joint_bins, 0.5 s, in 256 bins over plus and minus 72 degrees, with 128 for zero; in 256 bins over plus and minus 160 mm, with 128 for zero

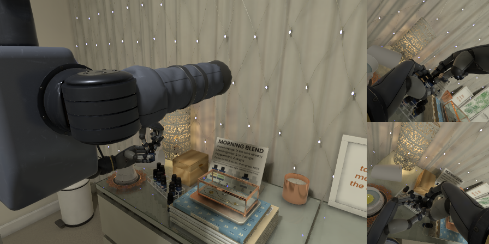R joints 94 7 -105 112 56 -94 121, 446 40 207, 0 -1 -100, 97 -23 0, 14, tips 16 31 124, 24 59 125, 6 60 125, -10 40 60, -21 39 54. L joints 47 45 -109 115 110 66 27, 446 43 175, 44 -90 1, -90 -44 -7, 23, tips 15 -26 125, 22 -65 126, 4 -64 125, -12 -62 122, -27 -61 110. Torso joints 753. Base. Camera -145 -527 545, 78 55 -28, 57 -82 -1

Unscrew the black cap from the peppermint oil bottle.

128 128 128 128 128 128 128 1 128 128 128 128 128 128 128 128 128 128 129 127 128 129 127 128 128 128 128 128 128 128 91 128 132 127 127 124 128 128 124 128 128 122 128 128 120 128 128 128 128 128
